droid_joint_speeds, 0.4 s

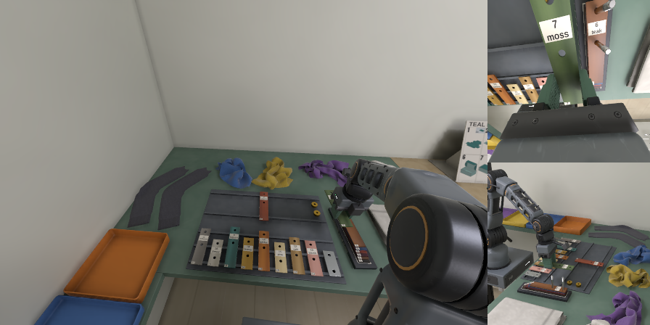R joints 17 8 112 4 53 -24, 456 -109 127, 12 2 -99, 9 -100 -1, 35. Torso joints 405. Base. Camera 27 176 628, 80 9 -60, 11 -99 0

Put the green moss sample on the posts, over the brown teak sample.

[0.30, 0.08, -0.09, 0.03, 0.02, -0.32, 0.69, 0.000, 0.000, 0.000, 0.000]
